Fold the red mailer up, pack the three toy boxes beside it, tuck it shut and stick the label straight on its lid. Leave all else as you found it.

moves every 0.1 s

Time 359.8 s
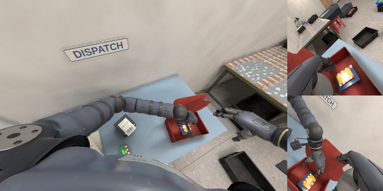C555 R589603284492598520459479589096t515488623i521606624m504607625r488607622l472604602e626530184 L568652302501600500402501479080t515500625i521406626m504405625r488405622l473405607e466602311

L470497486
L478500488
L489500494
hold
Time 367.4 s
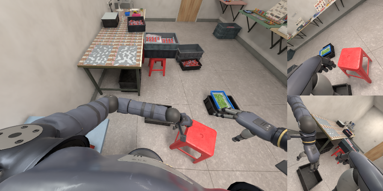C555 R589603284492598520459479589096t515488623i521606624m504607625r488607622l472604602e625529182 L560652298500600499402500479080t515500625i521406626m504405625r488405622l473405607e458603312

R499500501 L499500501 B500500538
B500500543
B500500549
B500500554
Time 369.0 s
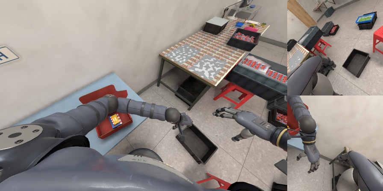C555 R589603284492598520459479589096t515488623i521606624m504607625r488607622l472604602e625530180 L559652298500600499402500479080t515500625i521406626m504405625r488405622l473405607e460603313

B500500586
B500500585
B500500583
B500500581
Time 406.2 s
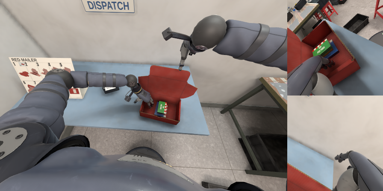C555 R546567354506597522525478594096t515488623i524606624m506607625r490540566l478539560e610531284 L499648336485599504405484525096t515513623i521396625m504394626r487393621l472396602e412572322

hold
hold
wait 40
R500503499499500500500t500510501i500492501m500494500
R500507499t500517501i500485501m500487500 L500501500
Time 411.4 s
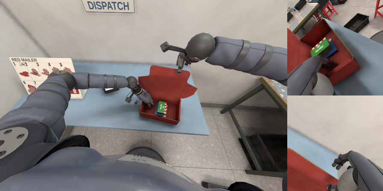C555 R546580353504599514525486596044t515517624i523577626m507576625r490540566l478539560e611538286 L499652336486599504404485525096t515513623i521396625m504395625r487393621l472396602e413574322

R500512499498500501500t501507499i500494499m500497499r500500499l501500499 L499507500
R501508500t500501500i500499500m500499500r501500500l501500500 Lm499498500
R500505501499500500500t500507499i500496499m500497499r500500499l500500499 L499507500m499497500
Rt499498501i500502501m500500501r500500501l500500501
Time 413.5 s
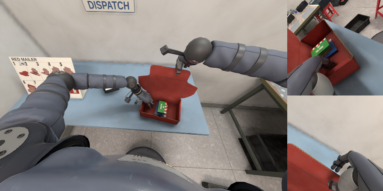C555 R546584353503599512526488596025t515527625i524567625m506567625r490540567l478539559e611538286 L499651337488599505404487526096t515513623i521396625m504395626r487393621l472396602e412574322

Rt500505500i500495500m500495500 Lm498490499
Rt500505500i500495500m500495500
Rt500505500i500495500m500495500
Rt500505500i500495500m500495500 Lm497490499
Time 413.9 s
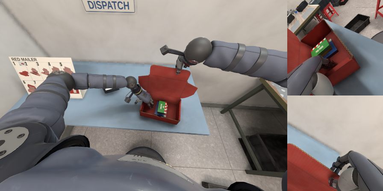C555 R546584353503599512526488596014t515532625i524561625m506561625r490540567l478539559e611538286 L499651337488599505404487526096t515513623i521396625m504395626r487393621l472396602e412574322

Rt500505500i500495500m500495500
Rt500505500i500495500m500495500 Lm497489498
Rt500505500i500495500m500495500 L500507500
Rt500505500i500495500m500495500
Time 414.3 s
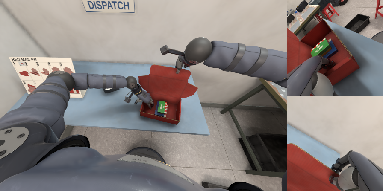C555 R546584353503599512526488596002t515538625i524555626m506555626r490540567l478539559e611538286 L499651337488599504404487526096t515513623i521396625m503391625r487393621l472396602e412574322

Rt500506500i500495500m500495500
Rt501508497i499496498m500497498r500500499
Rt502519492i498491496m499492495r500500497l501501498 Lm499494499
Rt504529485i496487493m498487492 Lm499495500
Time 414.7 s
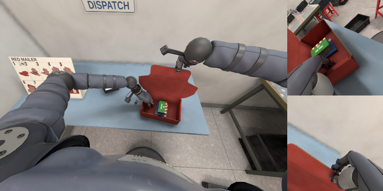C555 R546584353503599511526488596000t515540624i524553625m506553625r490540565l479539558e611538286 L499651337488599504404487526096t515513623i521396625m503391625r487393621l472396602e412574322

Rt504530485i496486493m498486492r500500497l501501497
Ri496485493m499485492r500500497 Lm499496500
Rr500500497l500500498 Lm500498500
R501500500502500500500r500500497l500500498 Lm500499501
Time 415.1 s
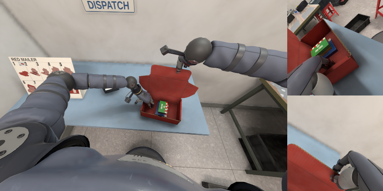C555 R546584353503599512526488596000t514541624i520552625m509553625r490540562l479540555e610538286 L499651337488599505404487525096t515513623i521396625m503389624r487393621l472396602e412574322

R500500498506500499500r500500497l500500498 Lm500500501
R499500496510500497500 Lm500501501
R499500495512500496500r500501497l500501498 Lm500502501
R499500495514500496500 Lm501503501
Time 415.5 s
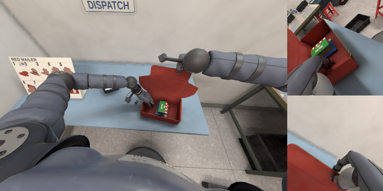C555 R546584351507596526525473593000t514541624i520553625m509553625r490540558l478541553e611539285 L500651337488599505404487525096t515513623i521396625m503389625r487393621l472396602e412574322

R499501495517500496500
R499501494517500495500m496485491r500501498l500501498e500505501 Lm501504502
R499502493516500495500 Lm501505502
R498502492516500496500
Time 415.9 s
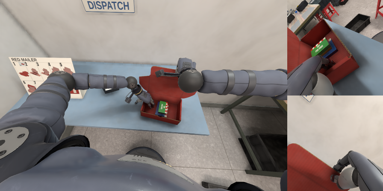C555 R545584349513586549522450583000t513541624i519554625m505554626r490541556l478542551e612543286 L500652337488599505404487525096t515513623i521396625m503389625r487393621l472396602e412574322

R498503492516500496500i501483492r500502499 Lm501507502
R498504492517500495500e495510506
R498505492516500495500 Lm501508502
R496505493515500496500i493487495 Lm501508502
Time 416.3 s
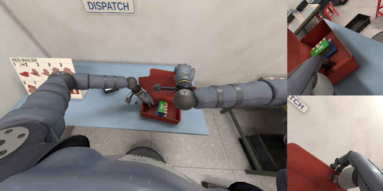C555 R544585346518572567519430569000t516541624i528553625m505553626r490543556l478542551e609548288 L500652337488599505404487525096t515513623i521396625m503391625r487393621l472396602e412574322

R496506494513499496500
R497506495512499496500e492508506 Lm502508502
R498507495512500496500t504527487i494482492
R498508495512500496500 Lm502509502
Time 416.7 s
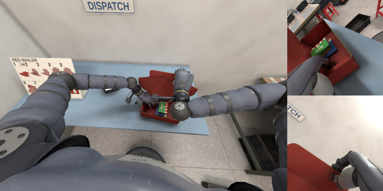C555 R543586343520557579515418555000t514542623i523556626m505555626r490543556l478542551e606552290 L500652337488599505404487525096t515513623i521396625m503391625r487393621l472396602e412575322

R498509495512500496500e494521503
R499509497510500496500e496525500 Lm502510502
R499509498508501497500 Le503498502
R500507499505501498500e498514499 Lm503511502
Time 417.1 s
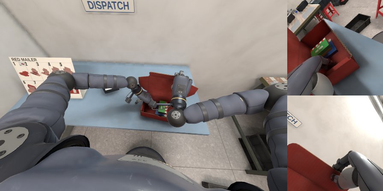C555 R543587341523545586512411544000t514542623i522555625m505555626r490543556l478542551e604559291 L500652337488599505404487525096t515513623i521396625m504392625r487393621l472396602e412574322

R500505501502500499500t505526488m500482489
hold
hold
Lm501509502
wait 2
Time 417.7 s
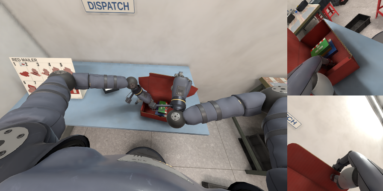C555 R543588341523544587512410543000t514542623i522554625m507554626r490543556l478542551e604561291 L500652337488599505404487525096t515512623i521396625m505395626r487393621l472396602e413574322

hold
Lm501508502
hold
Lm501508503
hold
hold
Lm500507502
hold
Rt504525488m498481488 Lm500506501
hold
hold
hold
hold
Lm500506501
hold
hold
Lm500505501
hold
hold
Lm501505502
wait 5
Rt504524489m498480487
hold
hold
hold
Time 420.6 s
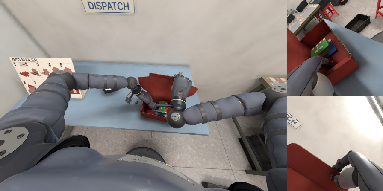C555 R543588341523544587512410543000t514542624i522554625m507554626r490543556l478542551e604561291 L500652337488599505404487525096t515512623i521396625m504394625r487393621l472396602e413574322

hold
Lm500505502
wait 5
Ri499485493m498480486
Lm500504501
hold
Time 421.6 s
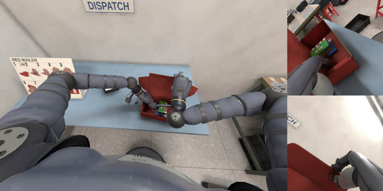C555 R543588341523544587512410543000t515541624i526553625m506554625r490543556l478542551e604561291 L500652337488599505404487525096t515512623i521396625m504394625r487393621l472396602e412574322

Rt502525489i496489496m499480487
hold
hold
Ri496487495
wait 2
Rt504525489i497486494 Lm501504502
hold
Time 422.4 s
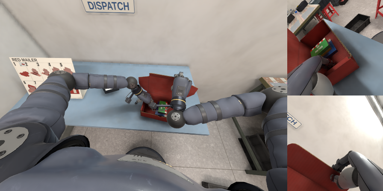C555 R543588341522544587512410543000t514541624i523553625m505554626r490543556l478542551e604561290 L500652337488599505404487525096t515512623i521396625m504394625r487393621l472396602e413574322

hold
hold
R500505501502500499500
R500507500505500498500e498512499
R499508498508500497500e498520497
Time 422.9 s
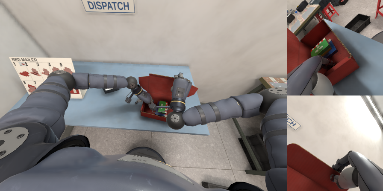C555 R543588341523539589510408538000t514542624i523553625m505554626r490543556l478542551e604563290 L500651337488599505404487525096t515512623i521396625m504394625r487393621l472396602e413574322

R499509498509501497500e498524495
R499510498509501497500e498525494 Lm500504501
R499511498510500497500e498525492
R499512498510500496500e499525491
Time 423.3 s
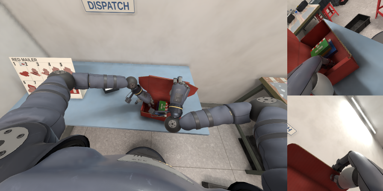C555 R542591339524525594507403524000t514542624i523553625m505554626r490543556l478542551e604573288 L500652337488599505404487525096t515512623i521396625m504394625r487393621l472396602e412574322

R500512498510500496500e498524491
R500513499510500497500e498524490
R500513500509501497500e498523489
R500513500509501497500e497523489
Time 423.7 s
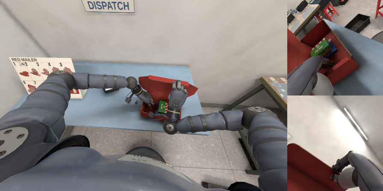C555 R542594337525510596503400509000t514542624i522553625m505554626r490543556l478542551e603582284 L500652337488599505404487525096t515512623i521396625m504394625r487393621l472396602e413574322

R500514500509500497500e497522489
R500513502508500497500t503523489m499480486e497518490
R501511502506501497500
R501509502505501498500e497511494
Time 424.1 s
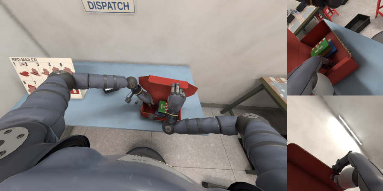C555 R542597336525497597499400497000t515542624i522552625m506554625r490543556l478542551e602589280 L500652337488599505404487525096t515512623i521396625m504394625r487393621l472396602e412574322

R500508503505500498500
R500506503
hold
hold
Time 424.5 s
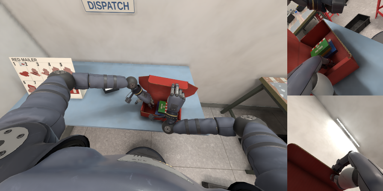C555 R542598336525492597498400493000t514541624i522552625m506553625r490543556l478542551e601591279 L500652337488599505404487525096t515512623i521396625m504394625r487393621l472396602e412574322

Lm501503502
hold
hold
hold
hold
hold
hold
hold
hold
hold
Lm500503501
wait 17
R501500504497501501500t501517493i499491496m499486491e503504495
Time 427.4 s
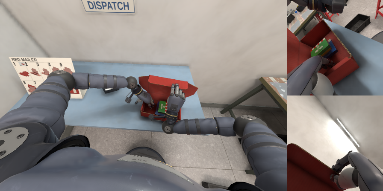C555 R542598336525493597498400493000t514541624i522552625m506553625r490543556l478542551e601591279 L500652337488599505404487525096t515512623i521396625m504394625r487393621l472396602e412574322

R501497504494501501500t500505498i500497499m500496498e506504491
R501493504491500502500t500499500i500501500m501501500e509503489
R501490504489500502500t500498500i500503500m502502500e510503488
R501489504488500503500t500497500i500503500m500503500e509504487
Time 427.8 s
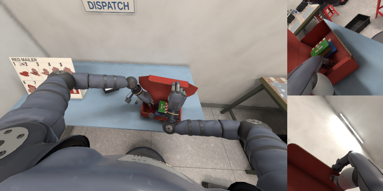C555 R542595337525504597501400504000t514540624i523554625m506556625r490543556l478542551e605593275 L500651337488599505404487525096t515512623i521396625m504394625r487393621l472396602e412574322

R502489504488500503500t500496500i500504500m500503499e508505487
R502490503488500503500t501487500i500514500m500513499r500499502l500499501e507504488
R502490502488500503500t501480500i499525499m500522499r500498506l501498505
R502492502488500503500t501477500i500521500m500527499r500498505l500498504
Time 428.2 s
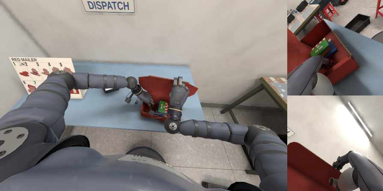C555 R542591338525522594506403522025t515528624i523568625m506568625r490542558l478541552e608594270 L500652337488599505404487525096t515512623i521396625m504393625r487393621l472396602e412574322

R502494502488500503500i500514500m500515500r500498504l501499506 L497505499
R505496500489498505500i501505500m500505501r500498504 L497499498
R511498497492497507500m500498501l501499504 L497491497
R521499493493498507500r500500502l500500502 L499479496
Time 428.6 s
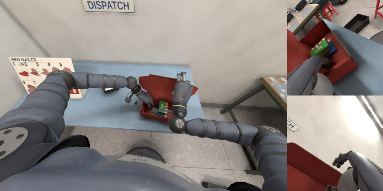C555 R545590337520538590512408537055t515512624i523582625m506583625r490539564l479539558e612591267 L499650335486599504404485525096t515512623i521396625m504396626r487393621l472396602e412573321

R528498490494498508500r500500502 L500470495m500499499
R533498489494497508500l500500501e532479470 L498465496499497500500m500498499
R534498489494497508500r500501502 L494463498497494498500m500497499
R530499492493497508500 L487463501495491497500e478482492
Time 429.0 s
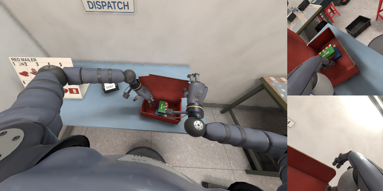C555 R558589333512549587521414546055t515512624i524582625m506582625r491539566l479539560e624583255 L498636334486599502403486522096t515512623i521396625m504395625r487393621l472396602e407566321

R525500496493497509500 L481465502495488496500
R521500498493497509500 L480471503494487495500
R518499499493497509500 L482478504493486495500
R517499501492497509500 L483483506493486495500
